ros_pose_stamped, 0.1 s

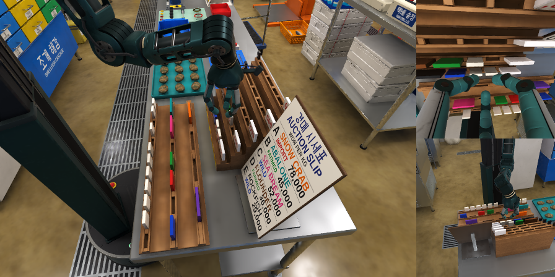R 400 -254 963, -9 -9 -99, -79 -60 13, 28, tips 0 -22 153, 19 11 153, -19 11 153. Base. Camera 115 -682 1411, 31 58 -75, 87 -49 -3
pose: {position: {x: 0.3995, y: -0.2538, z: 0.9625}, orientation: {x: 0.895, y: -0.441, z: -0.018, w: 0.061}}
gripper: {position: 0.0276}
thumb: {thumb_x: 0.0000, thumb_y: -0.0223, thumb_z: 0.1527}
index: {index_x: 0.0191, index_y: 0.0110, index_z: 0.1528}
middle: {middle_x: -0.0190, middle_y: 0.0110, middle_z: 0.1527}
base: {forward: 0.0000, left: 0.0000, turn_left: 0.000}

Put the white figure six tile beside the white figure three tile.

pose: {position: {x: 0.3483, y: -0.2623, z: 0.9525}, orientation: {x: 0.894, y: -0.441, z: -0.017, w: 0.073}}
gripper: {position: 0.0293}
thumb: {thumb_x: 0.0000, thumb_y: -0.0230, thumb_z: 0.1527}
index: {index_x: 0.0198, index_y: 0.0117, index_z: 0.1528}
middle: {middle_x: -0.0198, middle_y: 0.0117, middle_z: 0.1527}
base: {forward: 0.0001, left: 0.0000, turn_left: 0.000}
